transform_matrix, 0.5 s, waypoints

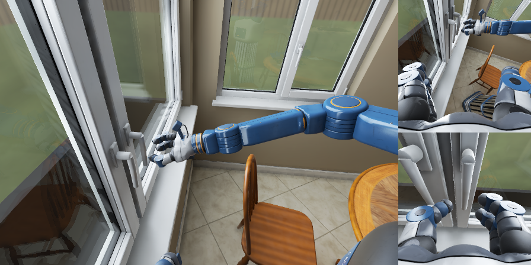R 682 154 1216, 67 68 -31, 71 -70 0, 38, tips 0 -31 116, 15 30 117, -15 30 117. L 373 389 1358, 68 -54 -49, -49 -84 25, 115, tips 0 72 116, 15 -71 117, -15 -71 117. Camera 251 365 1632, 61 -53 -59, -64 -77 3
right matrix: 0.215 0.714 0.667 0.682 0.221 -0.701 0.678 0.154 0.951 0.001 -0.309 1.216; gripper: 0.038; thumb: 0.000 -0.031 0.116; index: 0.015 0.030 0.117; middle: -0.015 0.030 0.117
left matrix: 0.545 -0.488 0.682 0.373 -0.073 -0.838 -0.541 0.389 0.835 0.246 -0.492 1.358; gripper: 0.115; thumb: 0.000 0.072 0.116; index: 0.015 -0.071 0.117; middle: -0.015 -0.071 0.117

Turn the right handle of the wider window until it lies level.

right matrix: 0.215 0.713 0.667 0.710 0.222 -0.701 0.678 0.179 0.951 0.002 -0.309 1.200; gripper: 0.020; thumb: 0.000 -0.020 0.116; index: 0.015 0.021 0.117; middle: -0.015 0.021 0.117
left matrix: 0.545 -0.488 0.682 0.373 -0.072 -0.837 -0.542 0.390 0.835 0.246 -0.492 1.357
